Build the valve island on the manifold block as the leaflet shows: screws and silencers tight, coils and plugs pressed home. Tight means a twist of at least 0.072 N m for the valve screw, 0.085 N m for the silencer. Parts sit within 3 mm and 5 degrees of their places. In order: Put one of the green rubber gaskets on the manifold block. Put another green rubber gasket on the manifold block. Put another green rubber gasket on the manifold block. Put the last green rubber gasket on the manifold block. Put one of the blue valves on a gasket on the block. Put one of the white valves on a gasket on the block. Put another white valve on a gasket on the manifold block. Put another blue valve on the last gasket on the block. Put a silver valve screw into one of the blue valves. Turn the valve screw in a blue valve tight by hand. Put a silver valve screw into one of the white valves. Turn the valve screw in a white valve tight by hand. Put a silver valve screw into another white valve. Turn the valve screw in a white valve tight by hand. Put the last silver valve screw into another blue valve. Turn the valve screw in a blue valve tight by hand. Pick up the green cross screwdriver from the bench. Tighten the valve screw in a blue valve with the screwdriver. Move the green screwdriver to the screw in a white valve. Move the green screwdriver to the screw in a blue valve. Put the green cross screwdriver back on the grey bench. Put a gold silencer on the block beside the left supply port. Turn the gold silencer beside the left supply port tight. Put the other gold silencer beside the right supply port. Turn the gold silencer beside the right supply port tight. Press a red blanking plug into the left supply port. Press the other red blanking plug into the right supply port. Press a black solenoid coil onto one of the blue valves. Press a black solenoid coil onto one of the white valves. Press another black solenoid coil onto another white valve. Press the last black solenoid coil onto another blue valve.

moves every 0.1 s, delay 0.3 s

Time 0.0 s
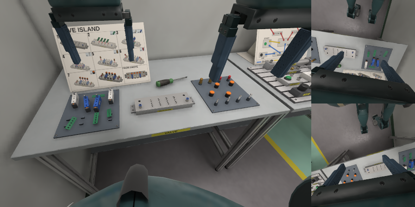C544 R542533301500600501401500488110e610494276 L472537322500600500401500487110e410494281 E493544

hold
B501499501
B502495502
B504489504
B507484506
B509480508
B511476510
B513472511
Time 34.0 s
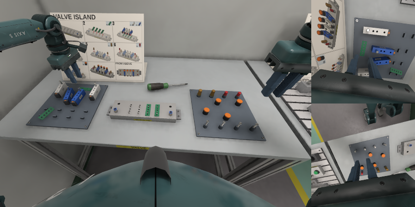C548 R578562314500600500400500507020e629515260 L413595369500600499483499401029e397529296 E500548

L500515500
L500520501
L500521501
L500519500e502506502
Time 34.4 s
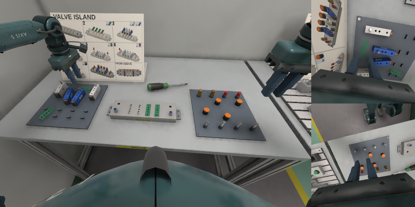C548 R578562314500600500400500507020e629515260 L412596369499600500485499401029e397530297 E500548

L500515500e502502501
L500510501e502503502
L500508500
hold
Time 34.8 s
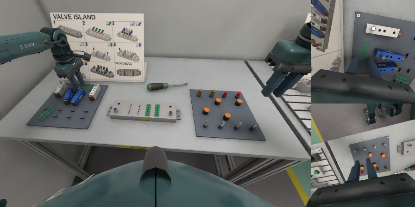C548 R578562314500600500400500507020e629515260 L412605369499600499485499401029e398534298 E500548

L500501500
hold
L500501500500500500485
hold
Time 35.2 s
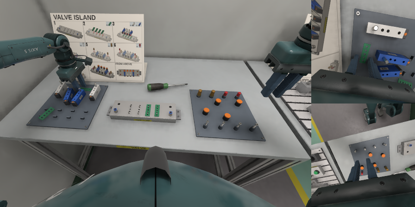C548 R578563314500600500400500507020e629515260 L412609370499600500485500401029e398535298 E500548

hold
hold
hold
hold
L500501500500500500495
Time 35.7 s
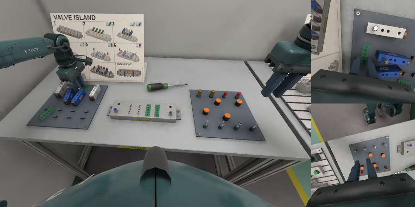C548 R578563314500600500400500507020e629515260 L412609370499600500485500401017e398535298 E500548

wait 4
L500491500500503500500
L502479499500508500500
L509466496501516500500
L518461491500524500500
L530467486500527500500
L540476482500527500500
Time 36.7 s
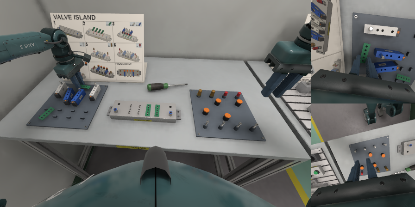C548 R578563314500600500400500507020e629515260 L413603369499600500477500403017e398533297 E500548

L545487480499525500500
L547494479499522500500
L548499479499521499500e508492504
L548499479500521499500e510493506
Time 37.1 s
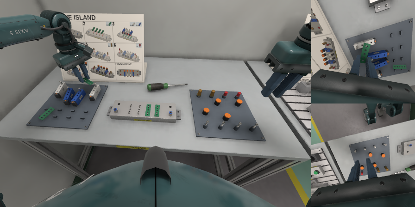C548 R578563314500600500400500507020e629515260 L428590363499600501441500419017e396526295 E500548

L547500479500521500500
L547501478499521500500
L548501478499520500500
L548501479500518499500
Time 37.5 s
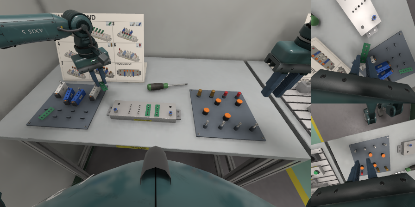C548 R578563314500600500400500507020e629515260 L449589354500600501418500443017e399523297 E500548

L547504479500519499500
L545507480499520500500e526500513
L538514483499522500500e525503512
L528520487500523500500
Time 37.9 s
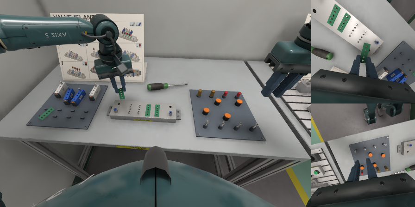C548 R578563314500600500400500507020e629515260 L470589344500600500405500470017e407523302 E500548

L515519493500517499500
L505514498500508499500
L501509500500503500500
hold
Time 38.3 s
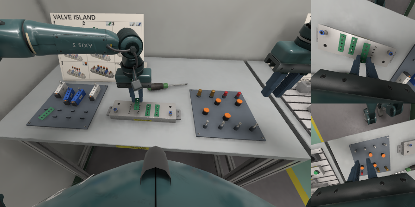C548 R578563314500600500400500507020e629515260 L484596337500600499400500502017e417524307 E500548

hold
hold
hold
hold
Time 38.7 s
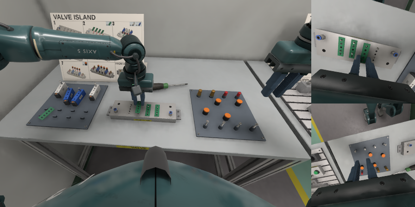C548 R578562314500600500400500507020e629515260 L485599337500600499400500507017e418527307 E500548

L500501500
L500502501499500502500
L500504502
L500505501
L500505500
L500504500
L500504500
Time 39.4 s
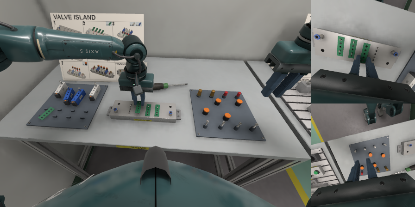C548 R578563314500600500400500507020e629515260 L485600338498600498400498507017e419527308 E500548

L500504500
L500504500
L500504500
L500503500
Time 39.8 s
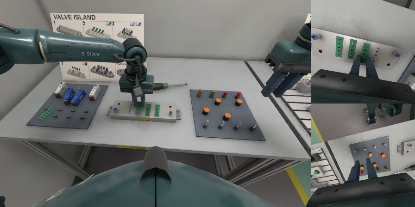C548 R578563314500600500400500507020e629515260 L485602338498600498400498507017e419528308 E500548

hold
hold
L500501500500499500510
L500501500500499500508
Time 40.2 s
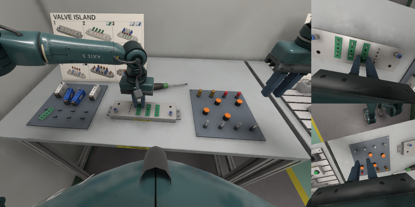C548 R578563314500600500400500507020e629515260 L485603338498600498400498507017e419529308 E500548

hold
hold
L501499500500500500540
L501491500501498500540
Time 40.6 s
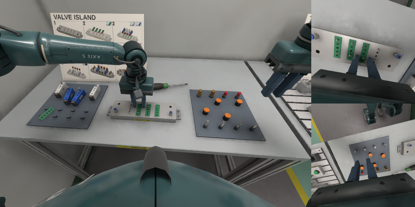C548 R578562314500600500400500507020e629515260 L485603338498600499400498506025e419529308 E500548

L497482500503493500540
L485474500506485500535
L473473499509478501500
L461479498510477501500e467480480
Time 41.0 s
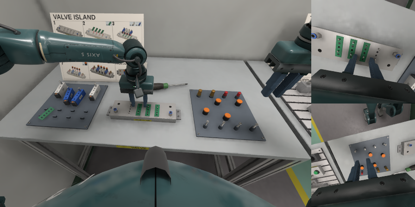C548 R578563314500600500400500507020e629515260 L485601338498600500400498503040e419528308 E500548

L454487496509480502500
L451493496508483502500
L450497496507484503500
L450500496506483503500
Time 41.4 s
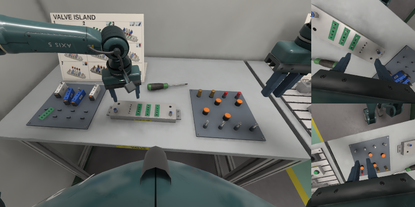C548 R578563314500600500400500507020e629515260 L471591337495599512404499473071e409520302 E500548

L450500496507482504500
L449500495507482505500e473501473
L449499495506482505500e476501473
L449499494506482505500e478504473
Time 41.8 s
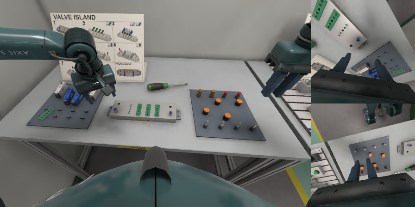C548 R578562314500600500400500507020e629515260 L450589335487597521414500449071e393519291 E500548

L450500494505483505500
L449501494504484505500
L450502494504485506500
L452504494504484507500
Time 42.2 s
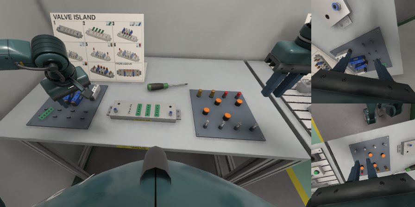C548 R578562314500600500400500507020e629515260 L427589333474593525431500428071e382520279 E500548

L457507495504482507500
L469510496504482507500
L482511497504485507500
L492507498502491505500
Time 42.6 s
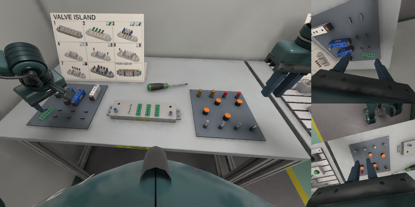C548 R578562314500600500400500507020e629515260 L406590330460589522451500413071e375525267 E500548

hold
hold
hold
L496507502
